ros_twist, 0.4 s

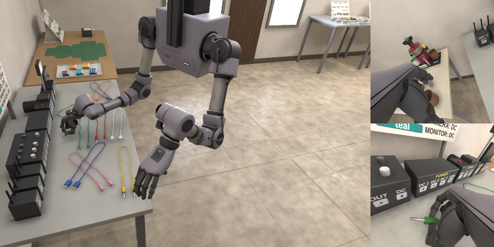R 486 -390 37, 32 15 -94, 13 -98 -12, 2, tips 14 33 108, 22 55 109, 5 45 63, -12 43 56, -28 40 51. L 522 321 262, 0 0 -100, -100 0 0, 96, tips 15 12 123, 26 -106 124, 5 -106 125, -16 -106 122, -40 -102 103. Base. Camera 900 760 897, -63 -53 -57, -67 74 6

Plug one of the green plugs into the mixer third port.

right_twist: {linear: {x: 0.038, y: 0.054, z: 0.010}, angular: {x: 0.11, y: 0.04, z: -0.43}}
right_gripper: {position: 0.000}
right_thumb: {thumb_x: 0.000, thumb_y: 0.000, thumb_z: 0.000}
right_index: {index_x: 0.000, index_y: 0.000, index_z: 0.000}
right_middle: {middle_x: 0.000, middle_y: 0.000, middle_z: 0.000}
right_ring: {ring_x: 0.000, ring_y: 0.000, ring_z: 0.000}
right_little: {little_x: 0.000, little_y: 0.000, little_z: 0.000}
left_twist: {linear: {x: 0.000, y: 0.000, z: 0.000}, angular: {x: 0.00, y: 0.00, z: 0.00}}
left_gripper: {position: 0.096}
left_thumb: {thumb_x: 0.000, thumb_y: 0.000, thumb_z: 0.000}
left_index: {index_x: 0.000, index_y: 0.000, index_z: 0.000}
left_middle: {middle_x: 0.000, middle_y: 0.000, middle_z: 0.000}
left_ring: {ring_x: 0.000, ring_y: 0.000, ring_z: 0.000}
left_little: {little_x: 0.000, little_y: 0.000, little_z: 0.000}
cmd_vel: {linear: {x: 0.000, y: 0.000}, angular: {z: 0.000}}
